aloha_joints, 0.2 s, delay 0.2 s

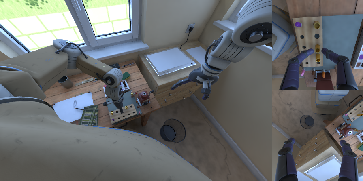R joints 108 11 -100 93 -83 17 81, 390 -124 298, 0 0 -100, 0 100 0, 126, tips 0 -74 146, 0 74 147. L joints 73 30 -112 113 -66 -26 33, 266 219 60, 0 0 -100, 73 68 0, 21, tips 0 19 146, 0 -19 146. Torso joints 570. Base. Camera 83 27 676, 50 20 -84, 37 -93 0
[1.275, 0.527, -1.963, 1.973, -1.156, -0.456, 0.583, 0.17, 0.000, 0.019, 0.146, 0.000, -0.019, 0.146, 1.891, 0.195, -1.749, 1.617, -1.442, 0.299, 1.414, 1.00, 0.000, -0.074, 0.146, 0.000, 0.074, 0.147, 0.570, 0.000, 0.000, 0.000]

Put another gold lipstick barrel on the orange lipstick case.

[1.252, 0.522, -1.968, 1.939, -1.132, -0.468, 0.552, 0.17, 0.000, 0.019, 0.146, 0.000, -0.018, 0.146, 1.891, 0.195, -1.749, 1.617, -1.442, 0.299, 1.414, 1.00, 0.000, -0.074, 0.146, 0.000, 0.074, 0.147, 0.570, 0.000, 0.000, 0.000]
